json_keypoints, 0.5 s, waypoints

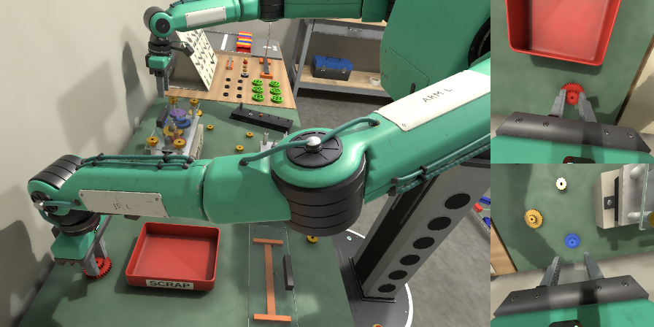R 767 -223 135, 1 0 -100, 0 100 0, 46. L 766 346 26, -1 0 -100, 1 100 0, 25. Base. Camera 519 657 552, -5 -79 -62, -99 -2 10
{"right": {"points": [766.7, -223.4, 254.6, 767.5, -256.1, 134.6, 767.3, -190.3, 134.7]}, "left": {"points": [767.0, 345.5, 145.8, 766.4, 368.4, 25.9, 766.1, 323.2, 25.8]}, "base": [0.0, 0.0, 0.000]}

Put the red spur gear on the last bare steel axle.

{"right": {"points": [766.6, -223.4, 254.7, 767.5, -256.2, 134.6, 767.3, -190.4, 134.7]}, "left": {"points": [754.5, 334.3, 257.9, 754.1, 344.9, 138.0, 754.3, 324.6, 137.9]}}
